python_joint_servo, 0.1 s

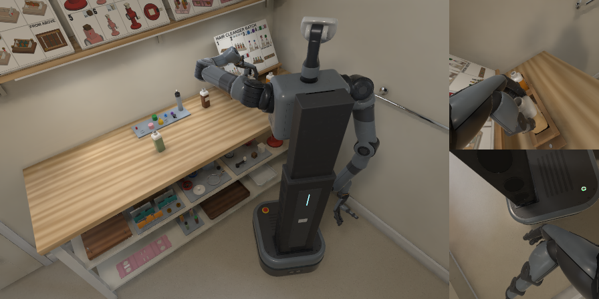R joints -22 20 -51 46 29 -41 -19, -119 -299 467, -80 -39 -46, 23 52 -82, 96, tips 17 -13 122, 29 106 123, 6 107 125, -18 107 121. L joints 79 63 -93 74 -40 50 127, 613 135 1013, -16 -9 -98, -49 87 0, 40, tips 17 -18 124, 26 -74 125, 6 -74 124, -14 -43 56. Torso joints 705. Base. Camera -859 382 1896, 71 -2 -70, -10 -99 -8
right.servo_j([-0.387, 0.356, -0.884, 0.806, 0.505, -0.716, -0.331])
right.gripper.move(0.096)
right.move_thumb(0.017, -0.013, 0.122)
right.move_index(0.029, 0.106, 0.123)
right.move_middle(0.006, 0.107, 0.125)
right.move_ring(-0.018, 0.107, 0.121)
left.servo_j([1.386, 1.095, -1.627, 1.291, -0.701, 0.866, 2.220])
left.gripper.move(0.040)
left.move_thumb(0.017, -0.018, 0.124)
left.move_index(0.026, -0.074, 0.125)
left.move_middle(0.006, -0.074, 0.124)
left.move_ring(-0.014, -0.043, 0.056)
torso.move(0.705)
base.move(0.000, 0.000, 0.000)

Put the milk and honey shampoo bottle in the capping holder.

right.servo_j([-0.388, 0.356, -0.884, 0.807, 0.505, -0.716, -0.331])
left.servo_j([1.376, 1.093, -1.622, 1.291, -0.701, 0.857, 2.202])
left.gripper.move(0.025)
left.move_thumb(0.020, -0.045, 0.117)
left.move_index(0.025, -0.060, 0.122)
left.move_middle(0.006, -0.060, 0.120)
left.move_ring(-0.013, -0.043, 0.056)
